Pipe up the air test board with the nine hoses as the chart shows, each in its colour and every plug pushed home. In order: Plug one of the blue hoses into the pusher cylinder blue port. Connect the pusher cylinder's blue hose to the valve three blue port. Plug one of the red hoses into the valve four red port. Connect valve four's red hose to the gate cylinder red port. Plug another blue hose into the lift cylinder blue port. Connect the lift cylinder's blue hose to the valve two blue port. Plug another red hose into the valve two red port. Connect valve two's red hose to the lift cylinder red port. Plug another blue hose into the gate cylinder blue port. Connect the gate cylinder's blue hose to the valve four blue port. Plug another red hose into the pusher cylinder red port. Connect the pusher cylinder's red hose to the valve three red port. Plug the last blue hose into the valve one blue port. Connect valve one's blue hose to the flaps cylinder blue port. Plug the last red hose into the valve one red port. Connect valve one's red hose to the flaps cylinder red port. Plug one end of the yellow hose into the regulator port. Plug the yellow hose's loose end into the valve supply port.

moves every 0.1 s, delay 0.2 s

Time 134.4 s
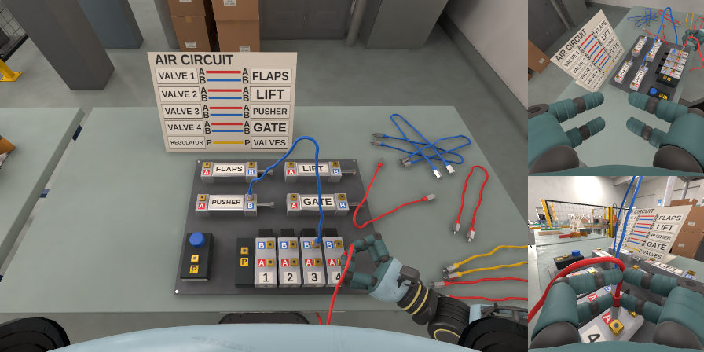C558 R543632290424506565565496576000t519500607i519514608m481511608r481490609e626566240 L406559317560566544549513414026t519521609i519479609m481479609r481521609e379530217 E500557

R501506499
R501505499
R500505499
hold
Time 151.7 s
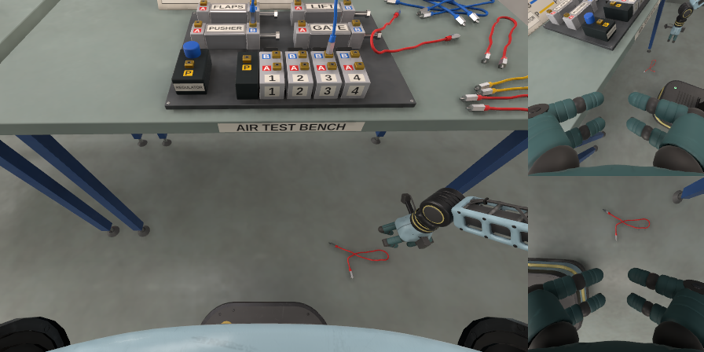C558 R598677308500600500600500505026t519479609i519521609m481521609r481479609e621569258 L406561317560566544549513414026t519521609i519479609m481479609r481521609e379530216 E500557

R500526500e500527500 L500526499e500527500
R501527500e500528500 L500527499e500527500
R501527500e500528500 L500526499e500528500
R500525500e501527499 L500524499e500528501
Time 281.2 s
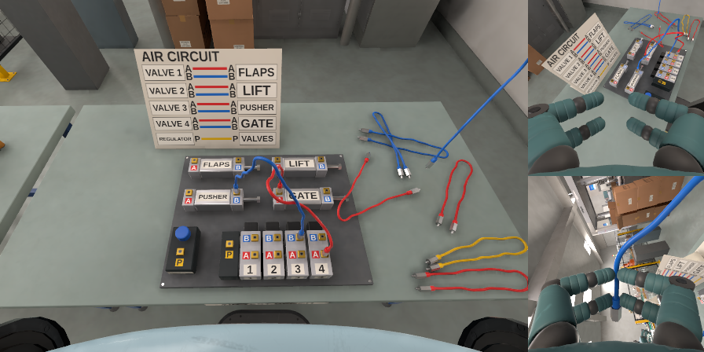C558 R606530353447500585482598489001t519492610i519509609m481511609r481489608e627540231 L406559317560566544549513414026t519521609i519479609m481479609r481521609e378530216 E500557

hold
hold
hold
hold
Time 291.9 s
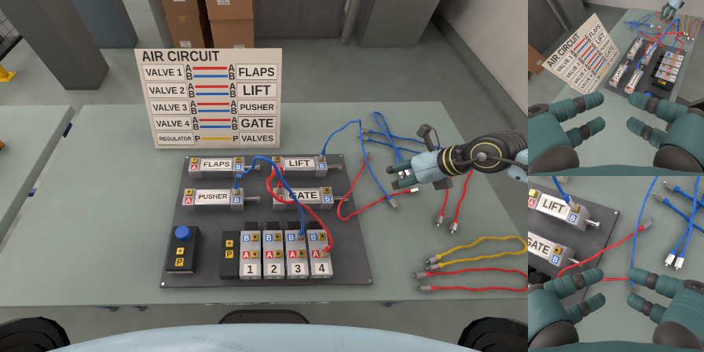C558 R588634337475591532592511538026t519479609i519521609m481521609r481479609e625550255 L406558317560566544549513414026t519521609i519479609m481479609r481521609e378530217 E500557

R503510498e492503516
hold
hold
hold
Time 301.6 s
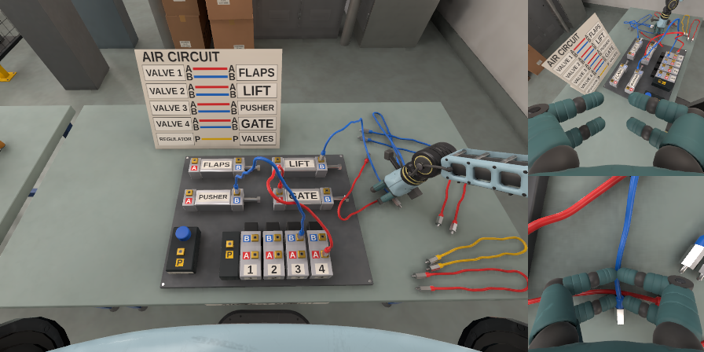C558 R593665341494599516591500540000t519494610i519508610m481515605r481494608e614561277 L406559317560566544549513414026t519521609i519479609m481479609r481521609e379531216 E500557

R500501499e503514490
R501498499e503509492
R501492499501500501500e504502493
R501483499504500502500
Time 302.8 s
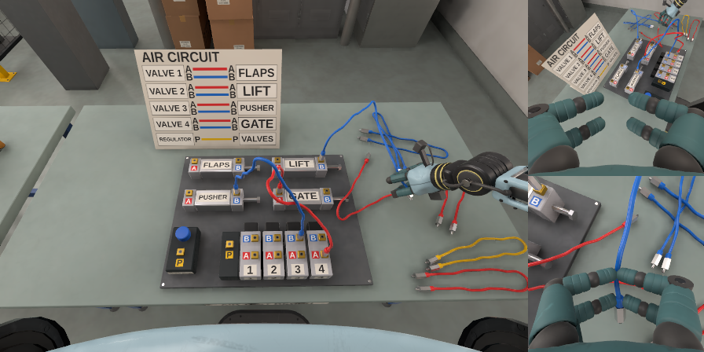C558 R592642339478584551591499541000t519494610i519508609m481515606r481494609e626556249 L406559317560566544549513414026t519521609i519479609m481479609r481521609e378531216 E500557

R484445484530496515500e499478465 Le500501500
R479447485529493515500
R474447486528491517500
R469450488527488518500
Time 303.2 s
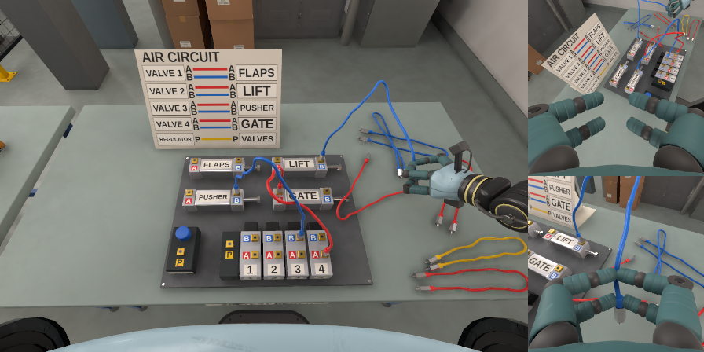C558 R589621334466555576591498542000t519494610i519508609m481515606r481494609e627548231 L406559317560566544549513414026t519521609i519479609m481479609r481521609e378531217 E500557

R466454490525485518500
R472467492519487514500
R483481495512491509500
hold
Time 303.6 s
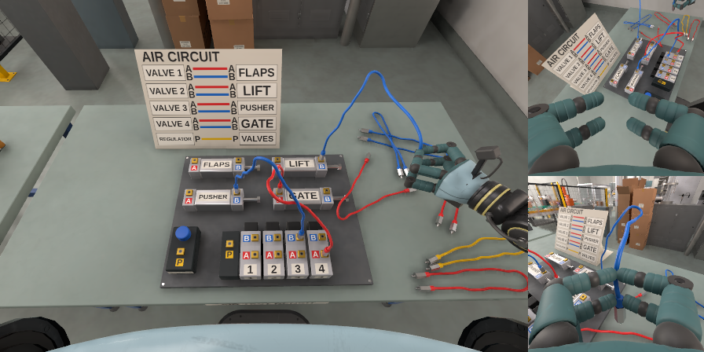C558 R579602330449521583585500552000t519494610i519508609m481515606r481494609e627543228 L406559317560566544549513414026t519521609i519479609m481479609r481521609e378531217 E500557

hold
hold
hold
hold
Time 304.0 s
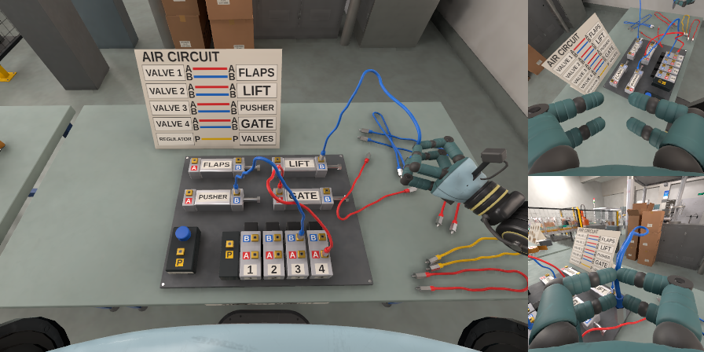C558 R574597329441509581581500559000t519494610i519508609m481515606r481494609e627544229 L406559317560566544549513414026t519521609i519479609m481479609r481521609e378531217 E500557

hold
B499502500
B493508500
B483518500
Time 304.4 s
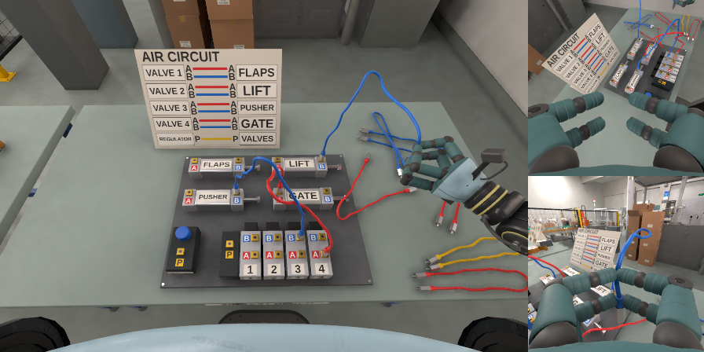C558 R574597329441508581581500559000t519494610i519508609m481515606r481494609e627544229 L406559317560566544549513414026t519521609i519479609m481479609r481521609e378531217 E500557

B474529500
B467537500
B462543500
B460545499
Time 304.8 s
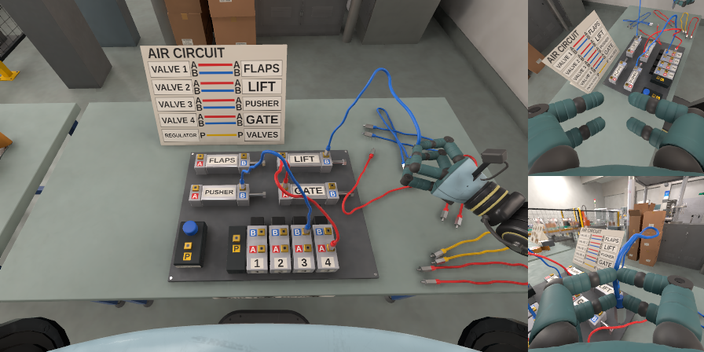C558 R573598328441508580581501559000t519494610i519508609m481515606r481494609e625544227 L405559316560567544549513414026t519521609i519479609m481479609r481521609e376530214 E500557

B461544499
B465539500
B471532500
B479523500
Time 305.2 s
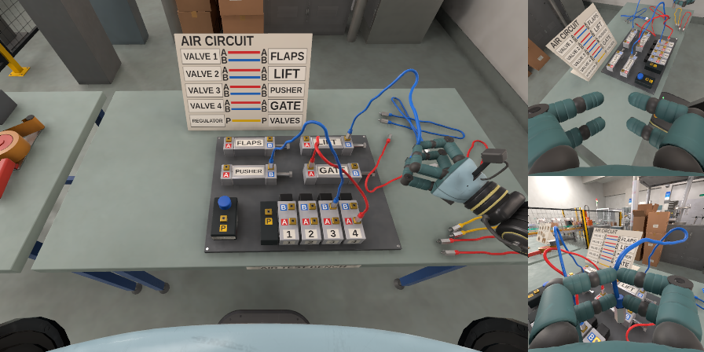C557 R574597329441508581581500559000t519494610i519508609m481515606r481494609e628544230 L406559317561566544549513414026t519521609i519479609m481479609r481521609e379531217 E500557

B489513500
hold
hold
hold
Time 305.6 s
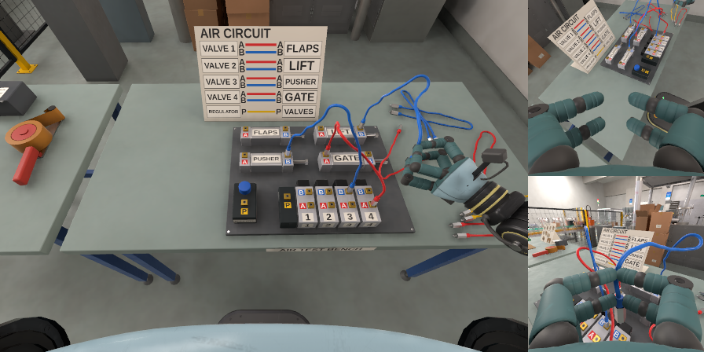C557 R575597330441508581581500559000t519494610i519508609m481515606r481494609e629544231 L406559317561566545549513414026t519521609i519479609m481479609r481521609e380531218 E500557

hold
hold
hold
hold
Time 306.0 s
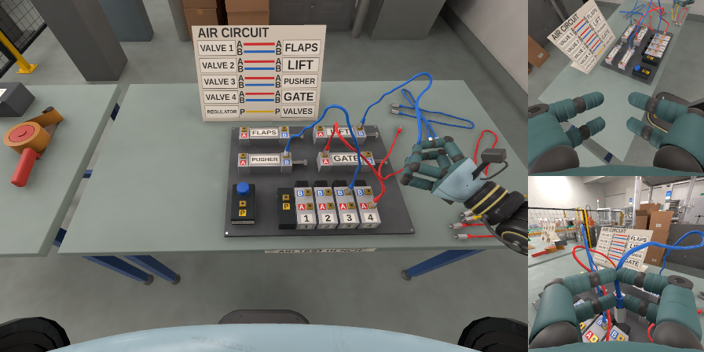C558 R574598329441508581581500559000t519494610i519508609m481515606r481494609e626544229 L405559317560566544549513414026t519521609i519479609m481479609r481521609e378531216 E500557

hold
hold
hold
hold
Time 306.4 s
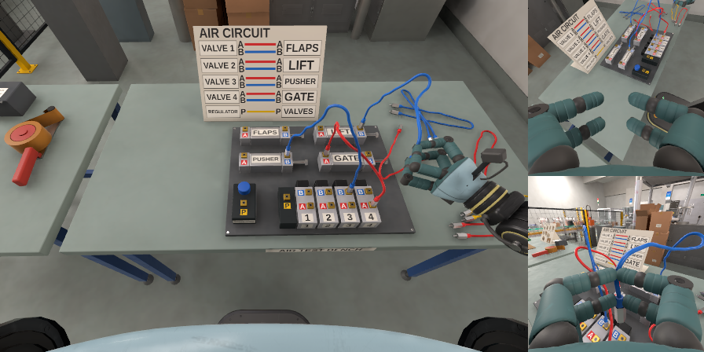C558 R574597329441508581581500559000t519494610i519508609m481515606r481494609e627544229 L406559317560566544549513414026t519521609i519479609m481479609r481521609e379531217 E500557

hold
R487501494503500503500
R474503489506501506500
R461505486508503509500
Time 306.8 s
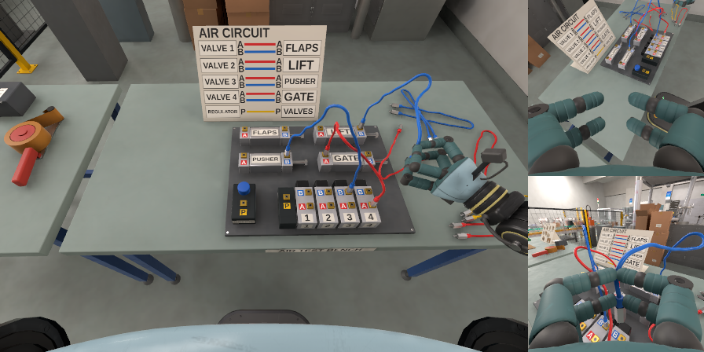C558 R574597329441508581581500559000t519494610i519508609m481515606r481494609e627544229 L406559317560566544549513414026t519521609i519479609m481479609r481521609e378531217 E500557

R456507485509505509500
R454512485507507508500
R456519487505510507500
R461528489501514505500
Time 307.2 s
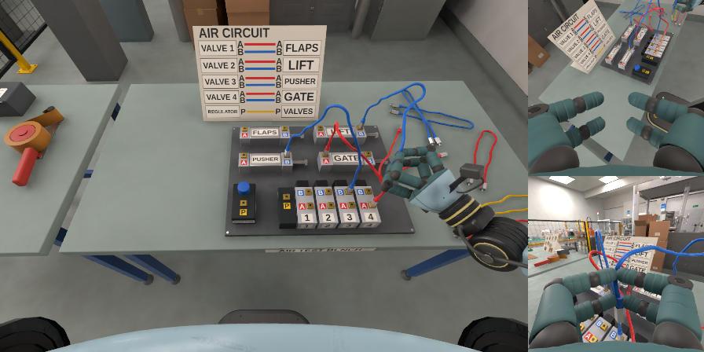C558 R563599326443496582582502557000t519494610i519508609m481515606r481494609e628549234 L406559317560566544549513414026t519521609i519479609m481479609r481521609e378531217 E500557

R467536491498518503500
R477544495495522500500
R485549499492526497500
R492550504490528494500e468552532
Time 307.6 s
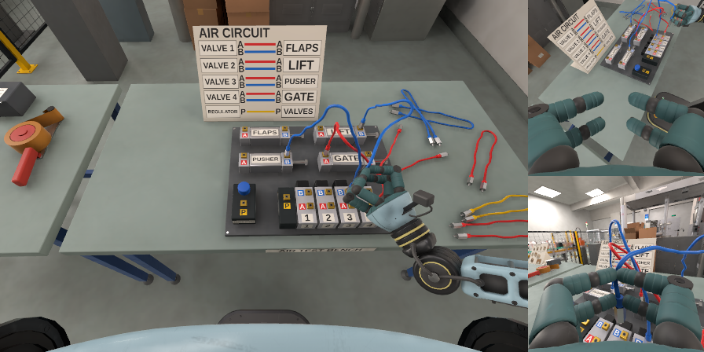C558 R549607322457490589589507544000t519494610i519508609m481515606r481494609e625563247 L406559317560566544549513414026t519521609i519479609m481479609r481521609e378531216 E500557

R495548511490529493500
R498539523492525493500
R500527534494520494500
R502514539496513496500
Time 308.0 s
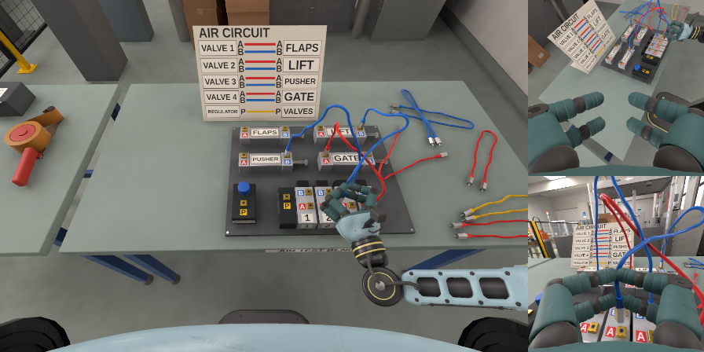C558 R545624324486500599599505514000t519494609i519508609m481515606r481494609e616581259 L406559317560566544549513414026t519521609i519479609m481479609r481521609e378531217 E500557

R502505536
R503500524
R502498512
hold
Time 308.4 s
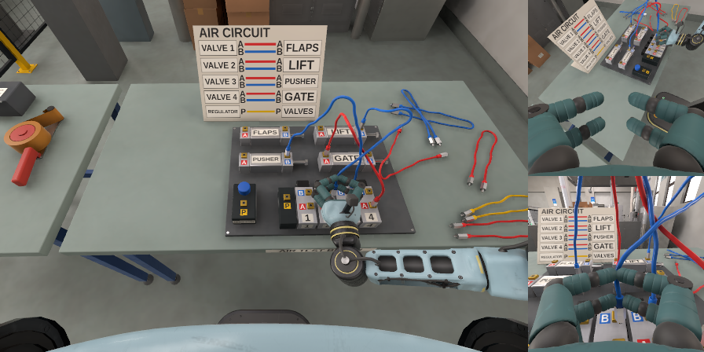C558 R546632336505505600600500495000t519494609i519508609m481515606r481494609e607589265 L406559317560566544549513414026t519521609i519479609m481479609r481521609e379531216 E500557

hold
Ri500486489
hold
hold
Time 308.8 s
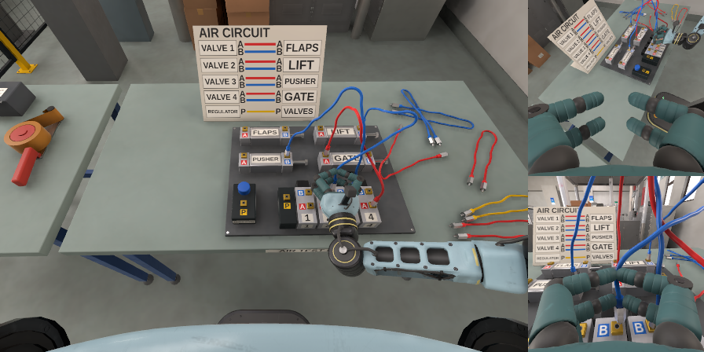C558 R546631339505506600600500495000t519494609i519508609m481515606r481494609e607589266 L406559317560566544549513414026t519521609i519479609m481479609r481521609e379531216 E500557

hold
hold
hold
R501502500501500502500
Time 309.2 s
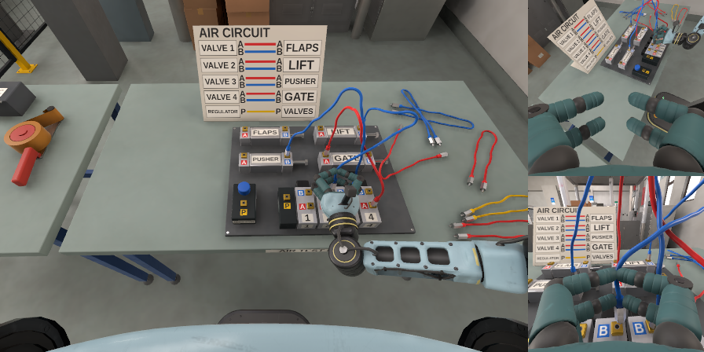C558 R546631339505506600600500495000t519494609i519508609m481515606r481494609e607589266 L406559317560566544549513414026t519521609i519479609m481479609r481521609e379531216 E500557

R500505501501500503500
R499507502501500504500
R499508502500500504500
R499507501500500503500
R500505500
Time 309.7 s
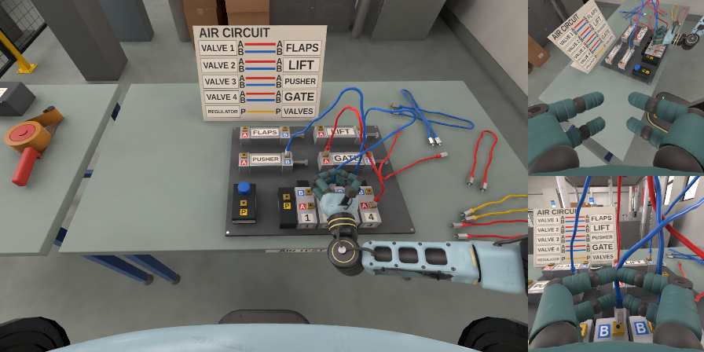C558 R546633340505505600600503495000t519494609i519508609m481515606r481494609e606590267 L406559317560566544549513414026t519521609i519479609m481479609r481521609e379531216 E500557

R501505499
R501504499
R501504499
hold
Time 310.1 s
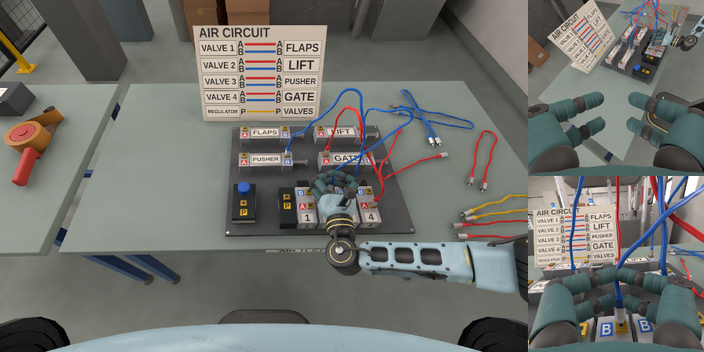C558 R546635340505505600600506495000t519494609i519508609m481515606r481494609e605591267 L406559317560566544549513414026t519521609i519479609m481479609r481521609e379531216 E500557

hold
hold
hold
R501502497
R501504495
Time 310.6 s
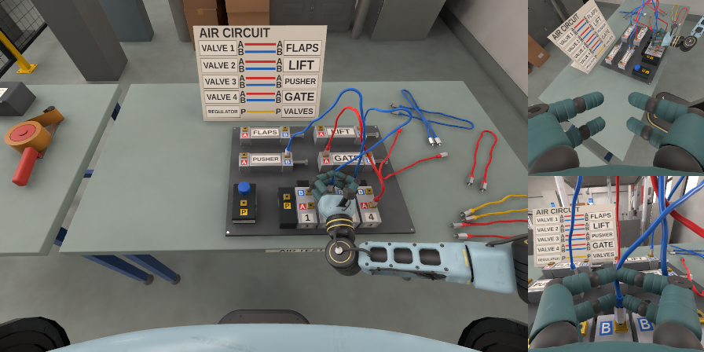C558 R546636340505505600600506495000t519494609i519508609m481515606r481494609e605591267 L406559317560566544549513414026t519521609i519479609m481479609r481521609e379531217 E500557

R500505494
R500507494
R501508496
R501509497
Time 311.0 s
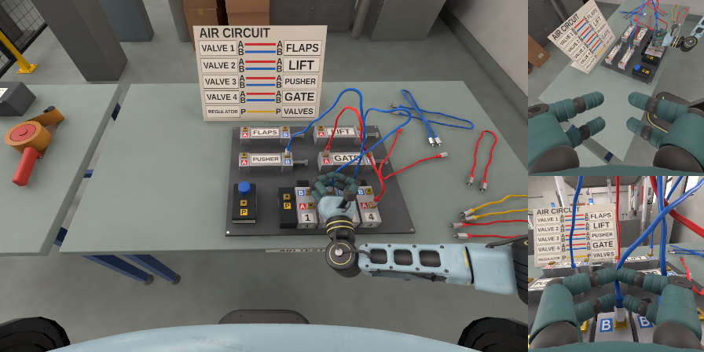C558 R546636339505505600600506495000t519494609i519508609m481515606r481494609e605591267 L406559317560566544549513414026t519521609i519479609m481479609r481521609e379531217 E500557

R501510498
R501511498
hold
R502507499
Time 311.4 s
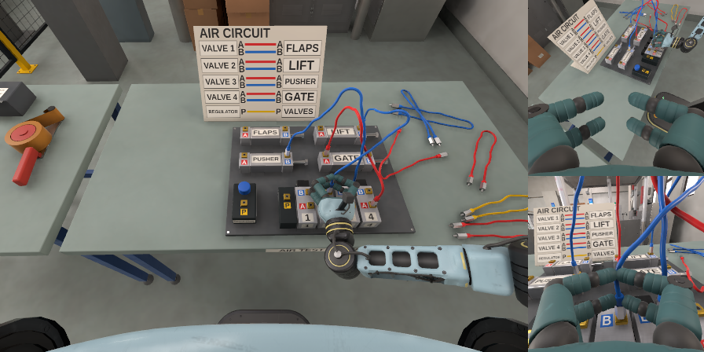C557 R546638339505505600600506495000t519494609i519508609m481515606r481494609e604592267 L406559317560566544549513414026t519521609i519479609m481479609r481521609e379531217 E500557

hold
hold
hold
hold
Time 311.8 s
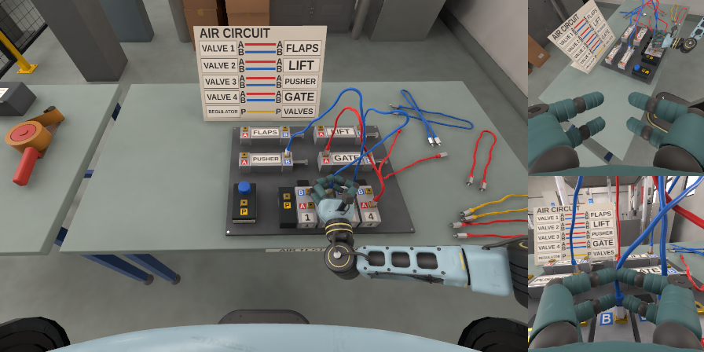C557 R546638339505505600600506495000t519494609i519508609m481515606r481494609e604592267 L406559317560566545549513414026t519521609i519479609m481479609r481521609e379531217 E500557

R501502500t500508493i500487490m500490494r500511490
R501499499t500500496i500496495m500496498r500502495
Rt500489499i500508499m500503501r500490499
R501499499t500486500i500513500m500506502r500486500
R500499499t500486501i500515502m500507503r500486501
R500498497t500493500r500492501
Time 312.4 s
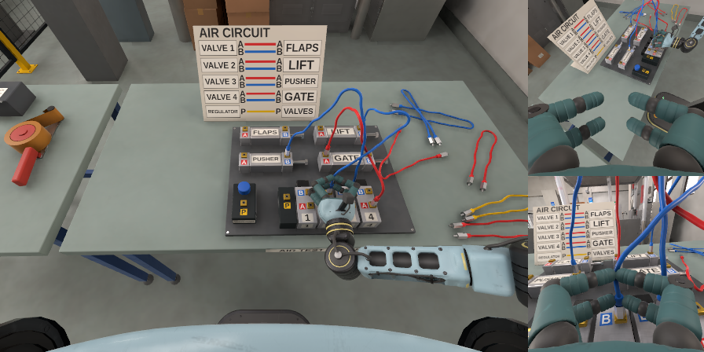C558 R546637338505505600600505495002t519491608i519508607m481515607r481491608e604592266 L406559317560566544549513414026t519521609i519479609m481479609r481521609e379531217 E500557

R500495485t500498500i500504500
R500491470500501502500m500501500
R501485456502505514500i500499500
R505479449505510528500e504505483
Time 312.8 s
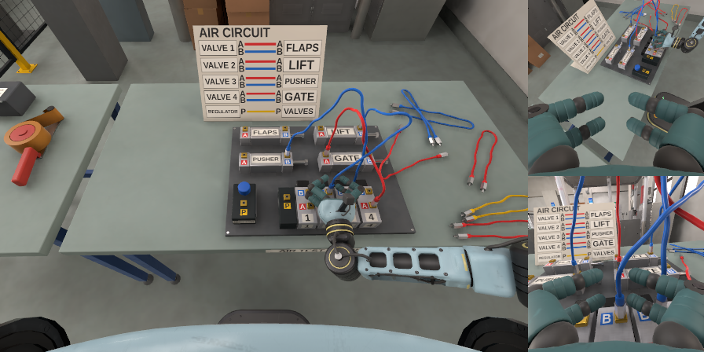C558 R546637337505505600600505495028t519478609i519522609m481521609r481479609e605592265 L406559317560566544549513414026t519521609i519479609m481479609r481521609e379531216 E500557

R512478448508515541500
R521479450510520548500m500499500
R533484455512524552500e504512462
R544488460514527552500e507510448
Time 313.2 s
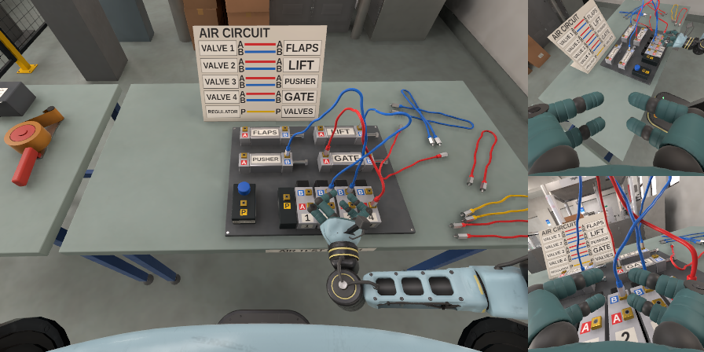C558 R547631321513504599594532487027t519479609i519521609m481522609r481478609e607593260 L406559317560566544549513414026t519521609i519479609m481479609r481521609e379531216 E500557

R554493467516529551500e509505442
R560496473517530549500e511495454
R562501482518531548500
R562504490519532548500
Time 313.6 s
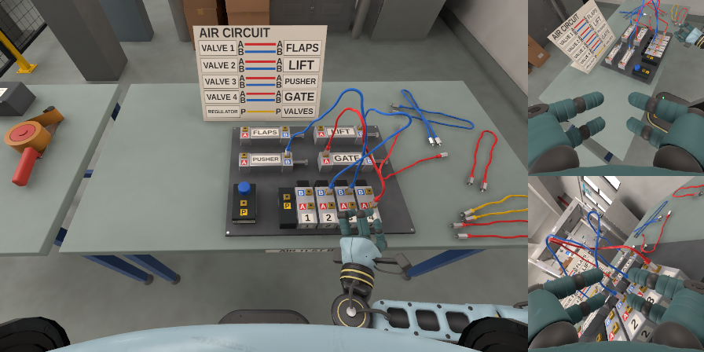C558 R560626307538506592551581473027t519479609i519521609m481521609r481478609e609596244 L406559317561566544549513414026t519521609i519479609m481479609r481521609e379531217 E500557

R561507498519533547500
R559509504518535546500
R555511509516537545500
R550513512514538544500
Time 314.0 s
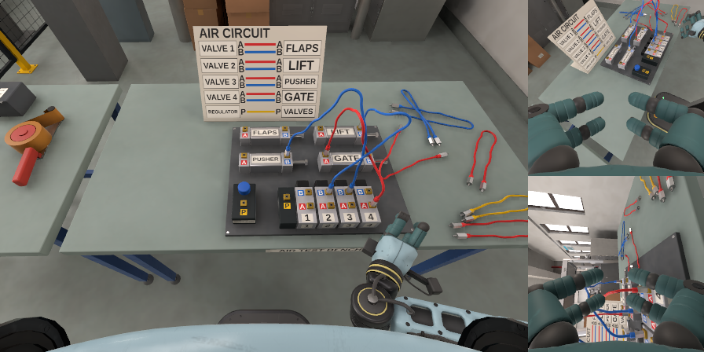C558 R581628302563517576490598486027t519479609i519521609m481521609r481478609e614591237 L406559317560566544549513414026t519521609i519479609m481479609r481521609e379531217 E500557

R544514516512540543500
R539515519509542543500
R534516522506543543500r500501500
R530518524504543542500
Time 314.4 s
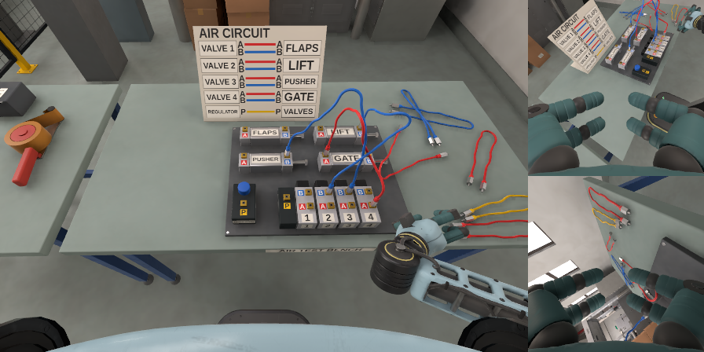C558 R600633305575543550443580518027t519479609i519521609m481521609r481478609e618585236 L406559317560566544549513414026t519521609i519479609m481479609r481521609e379531217 E500557

R527518526502543542500
R523518527502542542500
R520517527502542543500
R518517527504541542500
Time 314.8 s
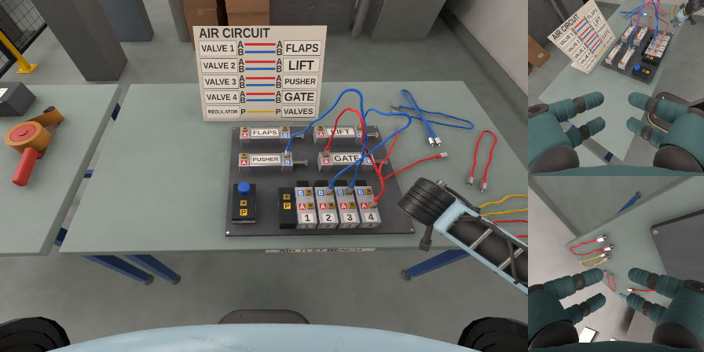C558 R611640313563576516431544557027t519479609i519521609m481521609r481479609e616588239 L406559317560566544549513414026t519521609i519479609m481479609r481521609e379531216 E500557

R516514525505540539500
R513511522506536534500
R508506515504524522500
R504502507503512511500
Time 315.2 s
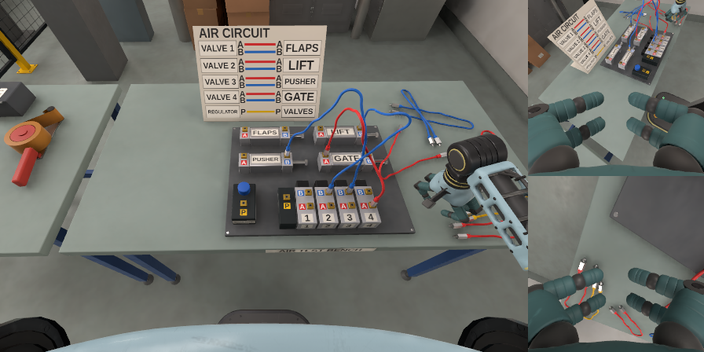C558 R617647322521598498455511589027t519479609i519521609m481521609r481479609e609595246 L406559317560566544549513414026t519521609i519479609m481479609r481521609e378531216 E500557

hold
hold
hold
R500500499
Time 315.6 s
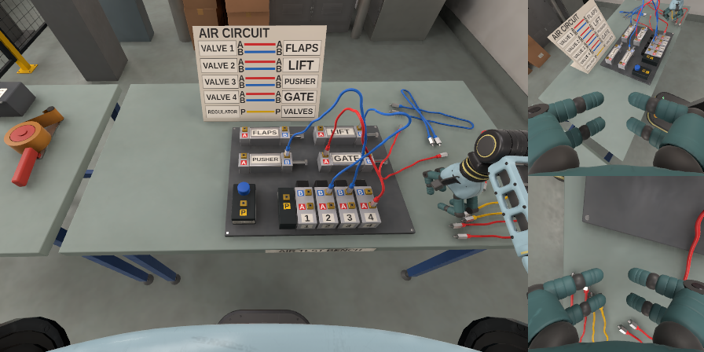C558 R618648326500600500474501597027t519479609i519521609m481521609r481479609e607597250 L406559317560566544549513414026t519521609i519479609m481479609r481521609e378531216 E500557

B503498500
B512494500
B524488500
B535482500
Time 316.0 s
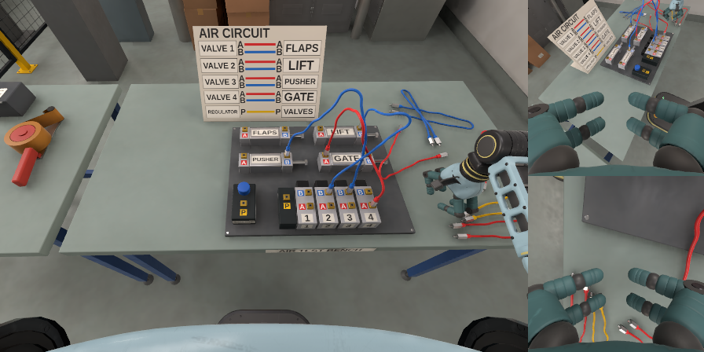C558 R618648326501600500474500597027t519479609i519521609m481521609r481479609e607597251 L406559317560566544549513414026t519521609i519479609m481479609r481521609e379531217 E500557

B544477500
B550475500
B552474500
B551474499
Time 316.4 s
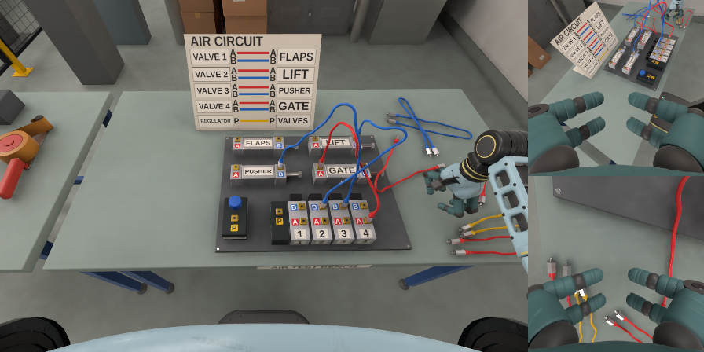C557 R619648326501600500474500597027t519479609i519521609m481521609r481479609e607597251 L406559317560566545549513414026t519521609i519479609m481479609r481521609e379531218 E500557

B546476499
B539480500
B528486500
B516492500
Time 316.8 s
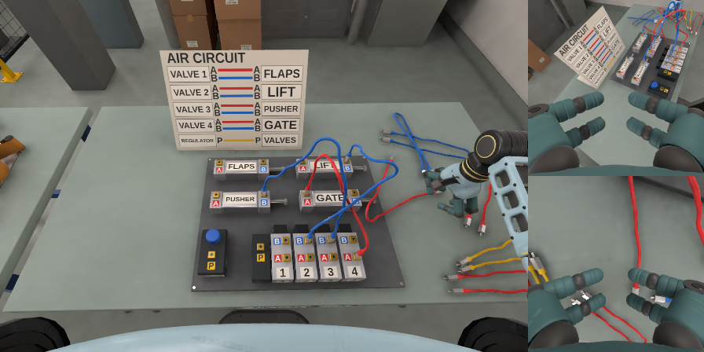C558 R618649325501600500474501597027t519479609i519521609m481521609r481479609e606597249 L406559317560566544549513414026t519521609i519479609m481479609r481521609e378530215 E500557

hold
hold
hold
hold
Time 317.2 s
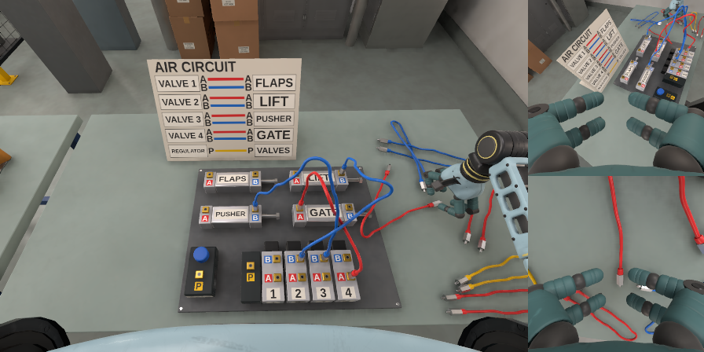C558 R618649325501600500474500597027t519479609i519521609m481521609r481479609e606597248 L405559316560566544549513414026t519521609i519479609m481479609r481521609e378530214 E500557

hold
hold
hold
hold
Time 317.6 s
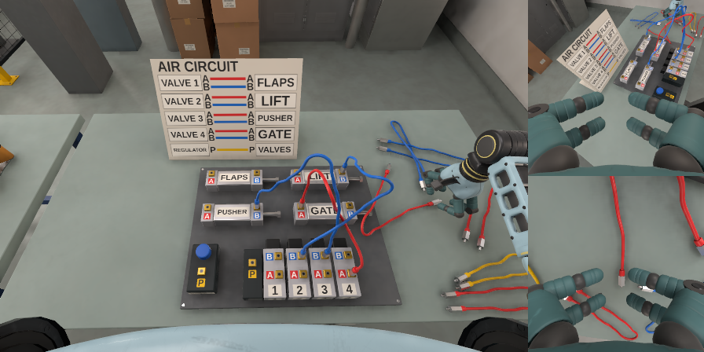C558 R618648326501600500474500597027t519479609i519521609m481521609r481479609e607597250 L406559317560566544549513414026t519521609i519479609m481479609r481521609e379531217 E500557

hold
hold
hold
R500507501
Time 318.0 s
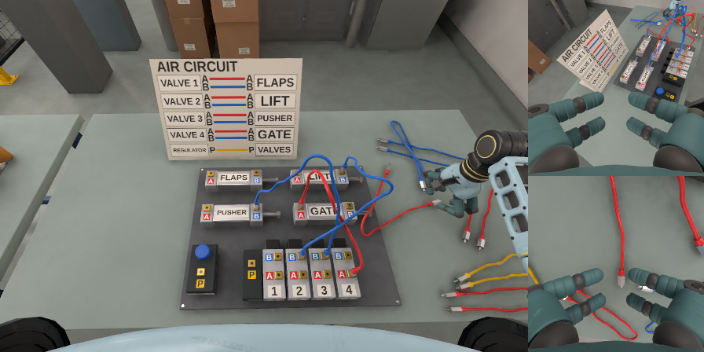C558 R618648326501600500474500597027t519479609i519521609m481521609r481479609e607597250 L406559317560566544549513414026t519521609i519479609m481479609r481521609e379531216 E500557

R499514502500501501500
R499520503
R499521504500501501500
R499522504500501501500
